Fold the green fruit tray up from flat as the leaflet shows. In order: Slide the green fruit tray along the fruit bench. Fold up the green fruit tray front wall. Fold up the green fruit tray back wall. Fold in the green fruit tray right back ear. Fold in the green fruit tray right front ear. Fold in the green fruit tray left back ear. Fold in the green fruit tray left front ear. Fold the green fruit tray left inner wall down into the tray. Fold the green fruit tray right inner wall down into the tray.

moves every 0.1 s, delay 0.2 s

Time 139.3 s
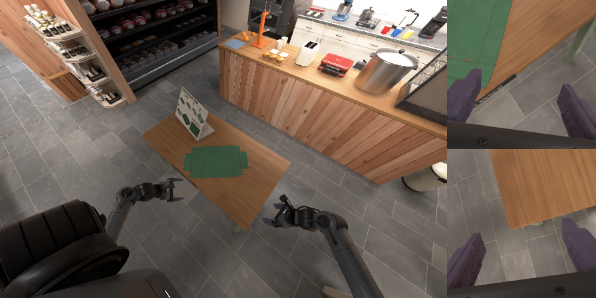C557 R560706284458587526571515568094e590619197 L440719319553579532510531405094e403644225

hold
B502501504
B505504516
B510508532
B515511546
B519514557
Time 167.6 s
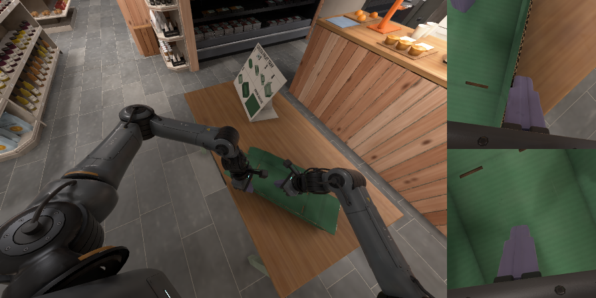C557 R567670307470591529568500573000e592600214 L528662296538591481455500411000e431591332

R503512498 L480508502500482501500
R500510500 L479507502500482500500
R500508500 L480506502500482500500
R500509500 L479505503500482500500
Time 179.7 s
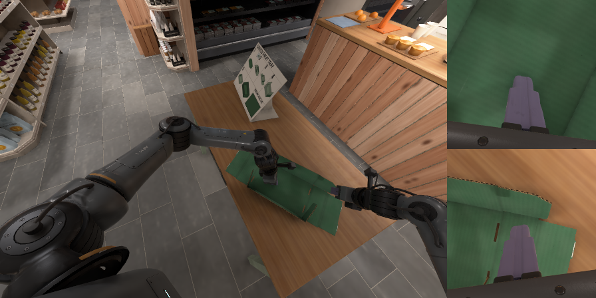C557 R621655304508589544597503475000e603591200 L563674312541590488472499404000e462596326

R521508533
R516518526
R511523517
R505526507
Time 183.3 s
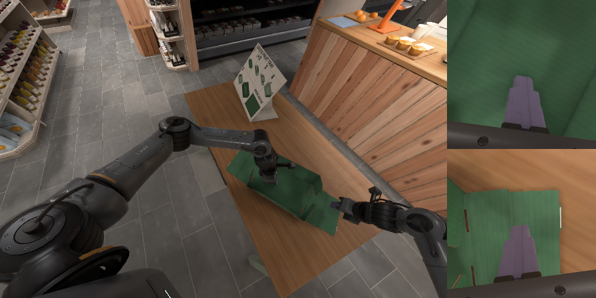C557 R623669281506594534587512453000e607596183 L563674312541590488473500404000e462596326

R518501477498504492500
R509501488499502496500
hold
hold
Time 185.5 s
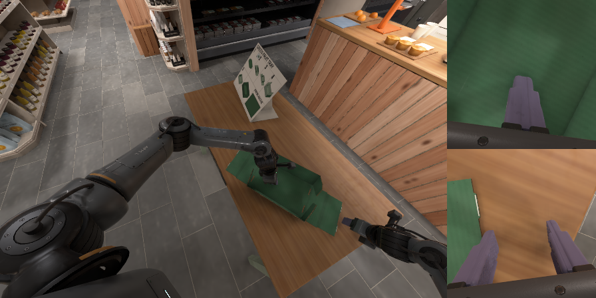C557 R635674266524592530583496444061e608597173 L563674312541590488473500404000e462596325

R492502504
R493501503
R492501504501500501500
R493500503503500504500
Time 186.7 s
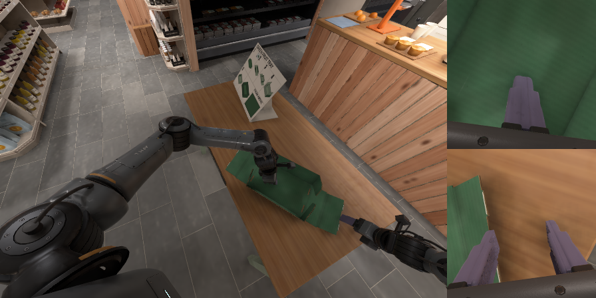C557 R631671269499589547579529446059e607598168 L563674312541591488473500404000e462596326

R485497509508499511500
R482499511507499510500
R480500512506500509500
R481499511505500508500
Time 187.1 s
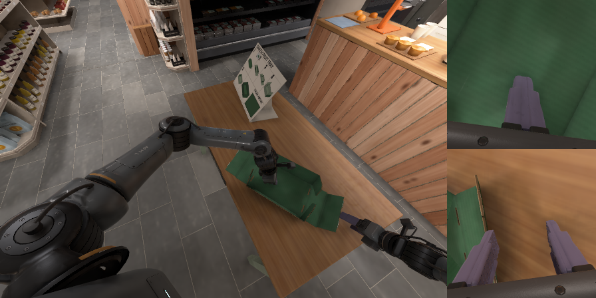C557 R626669272484581556573549451060e606600167 L563674312541591488473500404000e462596326

R482498511505500508500
R480496512507499510500
R477495514509499512500
R477494513509500513500
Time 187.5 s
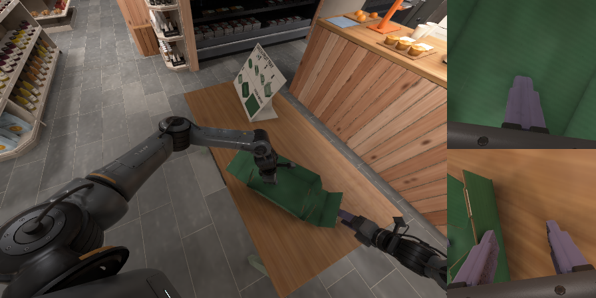C557 R619668277474573563565562456060e605603167 L563674312541591488473500404000e462596326

R476492514508500513500
R474490515507499511500
R474490516506499509500
R473490516503500505500
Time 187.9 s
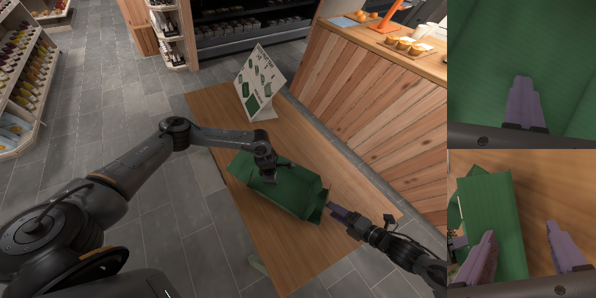C557 R610664283461559571553577465061e603608168 L563674312541590488473500404000e462596326

R474489516
R477491513499500498500
R481494511498500496500
R486500508497500495500
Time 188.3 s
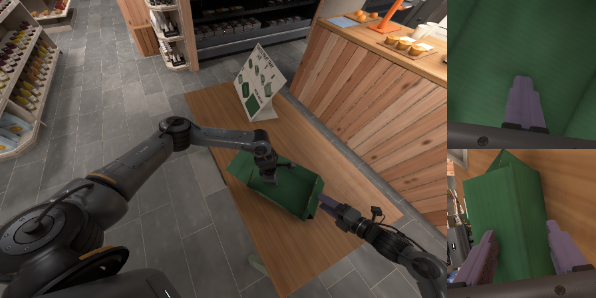C557 R598659291460556572551579466061e602610169 L563674312541590488473500404000e462596325

R490506505496500493500
R494510501494501491500
R495512497494501490500
R497513494493500490500
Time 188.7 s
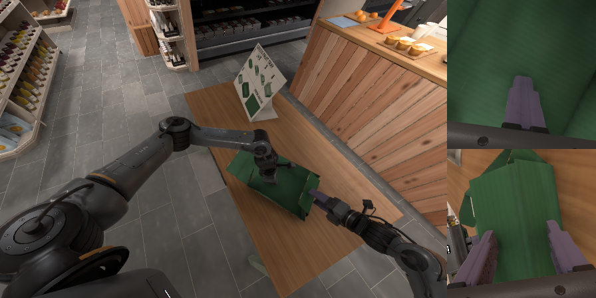C557 R594660293468565569558571461061e602610172 L563674312541590488473500404000e462596325

R499514492493500491500
R499512493495500494500
R500511493
hold
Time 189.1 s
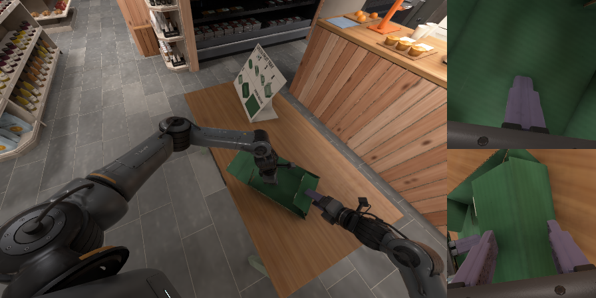C557 R594662293474570566564564457062e602609173 L563674312541590488472500404000e462597325

hold
L498502498501500501540
L497493499501501501540
L493477501501504503540
L489464506502507505540
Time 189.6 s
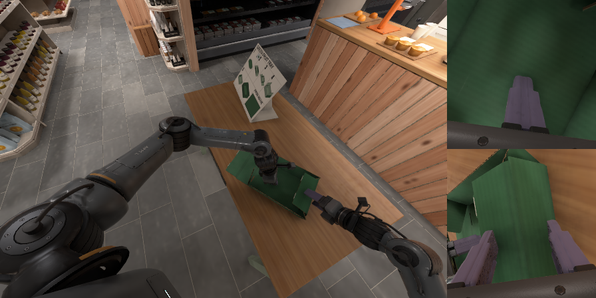C557 R594662293474570566564564457062e602609173 L562673312540591488472500404000e462596326

L483459513503510507540
L476460517504511508540
L469473525504511508540e493468508
L464489530503512509538e489465507
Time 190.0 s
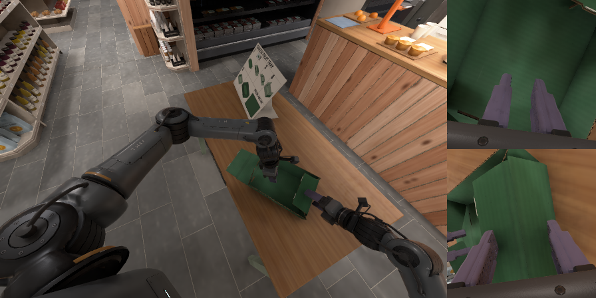C557 R594662293474570566564564457062e602609173 L557658316532594488461501408041e462584329

L467503527502510508500e492473505
L475511519502507506500e496484503
L487513509501504503500e498491500
L495510502e500498500
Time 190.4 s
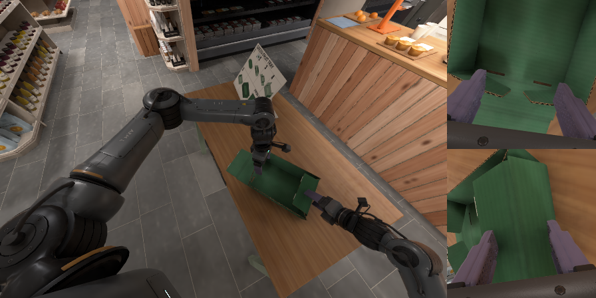C557 R594662293474570566564564457062e602609173 L542655329518598488446500416086e458572331

L499510499e502502500
L499511498
L499511499
L499514499
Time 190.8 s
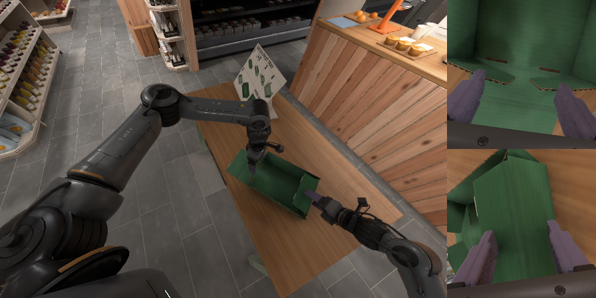C557 R594662293474571566564564457062e602609173 L541659330518598489445500416085e458572331

L499515499500500501500
hold
hold
hold
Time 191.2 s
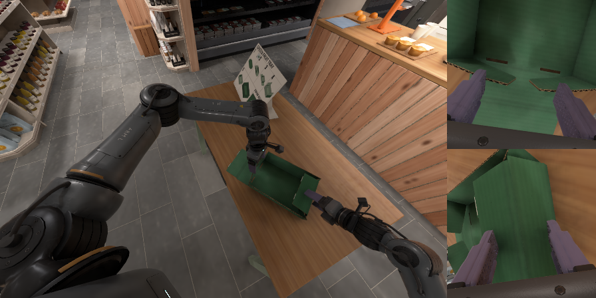C557 R594662293474571566564563457062e602609173 L541659330518598489445501417084e457572331

hold
L500514498499500502460
L500514498499500502460
L500514498499500501460
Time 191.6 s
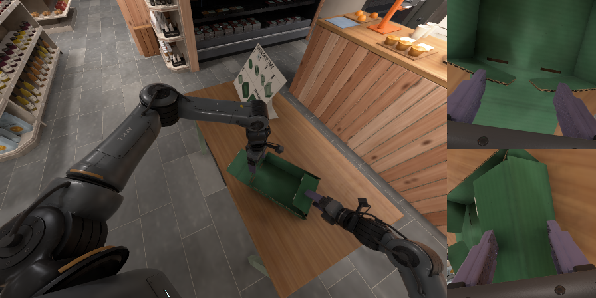C557 R594662292474570566564564457062e602609173 L541659330518598489445501416084e458572331

hold
L499509499500500501472
L499506500
hold
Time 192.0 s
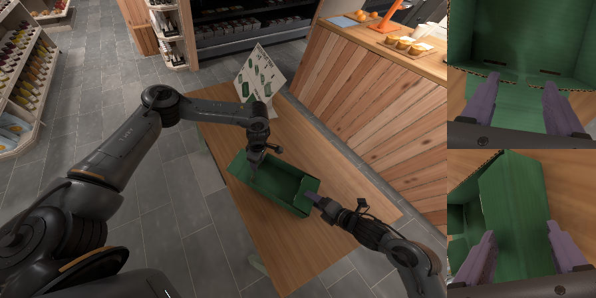C557 R594664292475572565565562456061e602609173 L541661330518598489445500417039e458574331

hold
hold
hold
R501505496497500496500
R502508493495500492500
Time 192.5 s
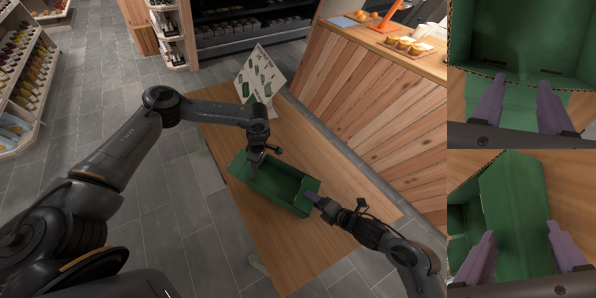C557 R594664292475572565565562456061e602609173 L541662330518598489445500417039e458574331

R501510492493500490500
R500510493492501489500
R499511494492501487500
R499512494491500485500
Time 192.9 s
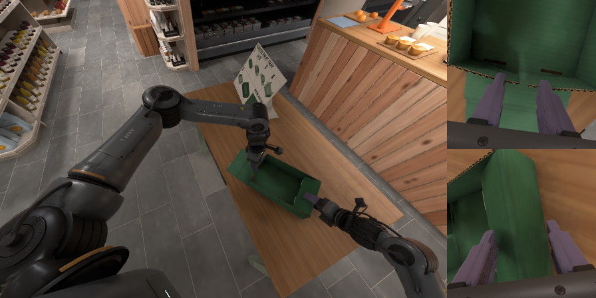C557 R594666290484579559571551452061e603608175 L541662330517598489445500417039e458574331

R500511494491500486500
R500507495493500489500
R500505496494500491500
R500506496493500491500
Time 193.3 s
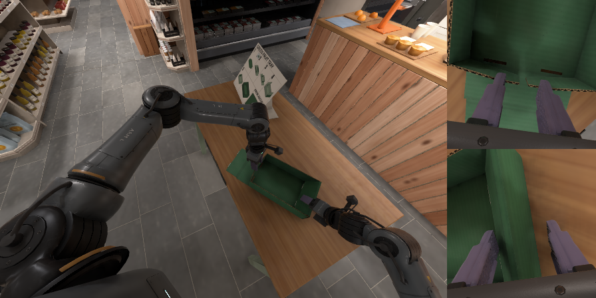C557 R594670288500587550579530447061e603607180 L541662330517598489445500417039e458574331

R500507497492500489500
R501507498492500487500
R501507499493500488500
R501505499494500491500
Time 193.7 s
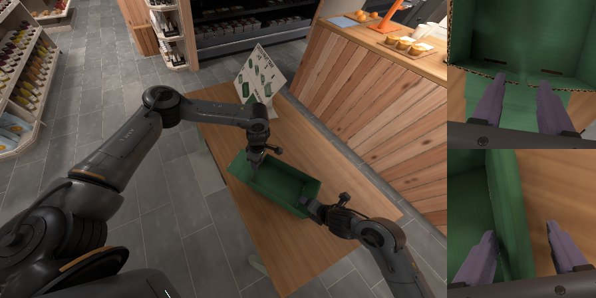C557 R594672287516590540583510445061e602606187 L541662330518598489445500417039e458574331

R500504499496500495500
hold
hold
R501500499
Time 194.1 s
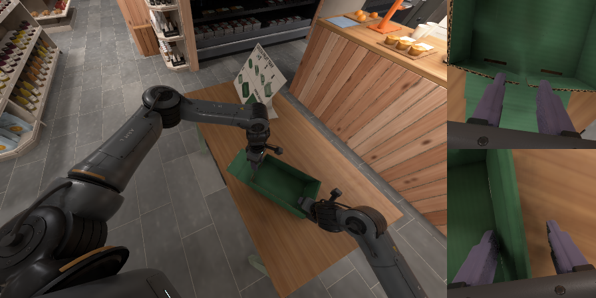C557 R594674287523591535583500445061e601606191 L541662330518598489445500417039e458574331

R501500499500500500460 L501502498500500501461
R501500499500500500460 L505501495
R501500499500500500460 L511498491499500500500
L517489488499500499500
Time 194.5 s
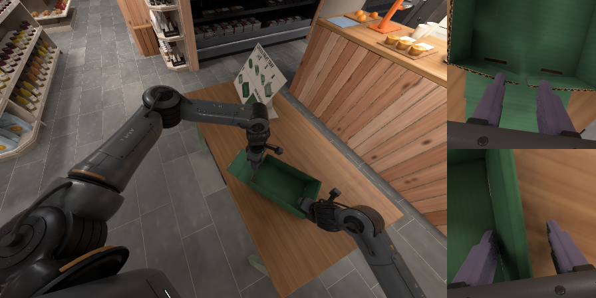C557 R594674287523591535583500445061e601606191 L541662329517598489445500417039e460574331

R500500500500500500460 L523479487499500498500
R500500501500501500490 L532476485498500497500
R500500501500501499490 L540480481498500497500
R501501499499500499490 L546488480498500497500
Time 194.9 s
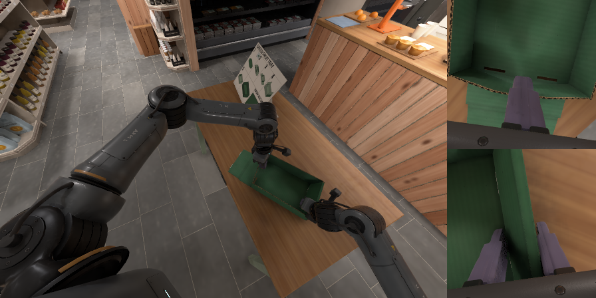C557 R594673287523591536583501444022e601606191 L552654323520597487445500417000e467571329

R500501499499500499490 L549494480498500497500
R501501499499500499490 L550498480498500497500
R500500500499500499490 L550499480498501496500
R500500500499500499492 L550499481498501496500
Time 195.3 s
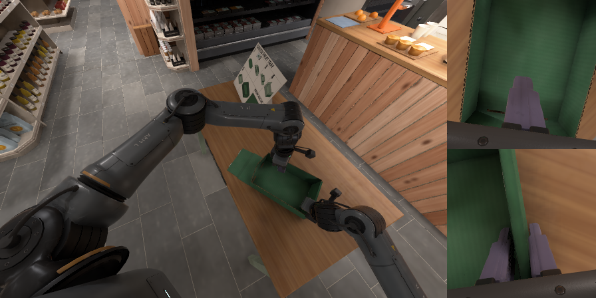C557 R594674287523591535583500444022e601606191 L570651316523596484445499417000e485571319

R500500500500500499493 L548500482498500497500
R500500499500500499493 L544504483499500497500
R500500499500500500491 L538508484499500497500e538509444
R500501500500500500491 L531510487e530511447
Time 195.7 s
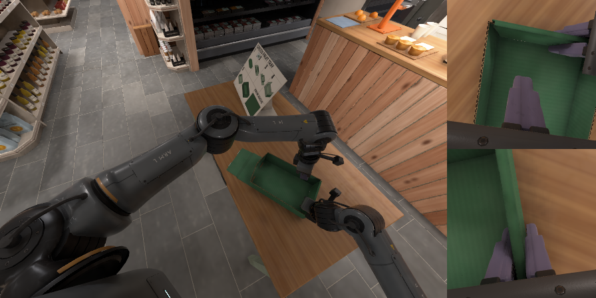C557 R594673287524591535583500444018e601606191 L592651307527594480444499417000e504572299

R500501500500500500491 L524511490500500498500e518514462
L514509494500500498500
R500500501499500499492 L505505498
R500500501499500499493
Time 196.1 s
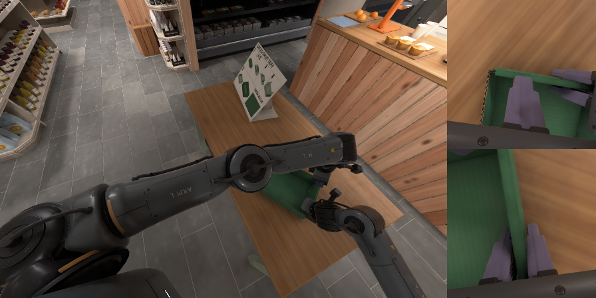C557 R594673287523591535583501444014e601606191 L604655301530593479443500418000e513577283

R500500501500500500494
R500500499500500500494
hold
hold
